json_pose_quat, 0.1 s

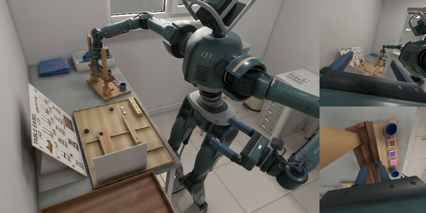R 366 -594 154, 0 1 -100, -99 -11 0, 29. L 302 380 403, 34 -93 14, -94 -35 0, 110. Base. Camera 750 706 876, -43 -66 -61, -86 51 6
{"right": {"position": [0.366, -0.594, 0.154], "rotation": [0.001, -0.746, 0.666, 0.002], "gripper": 0.029}, "left": {"position": [0.302, 0.380, 0.403], "rotation": [0.430, 0.539, -0.375, 0.619], "gripper": 0.110}, "base": [0.000, 0.000, 0.000]}

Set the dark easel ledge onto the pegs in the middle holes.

{"right": {"position": [0.365, -0.594, 0.151], "gripper": 0.000}, "left": {"position": [0.301, 0.380, 0.403]}}
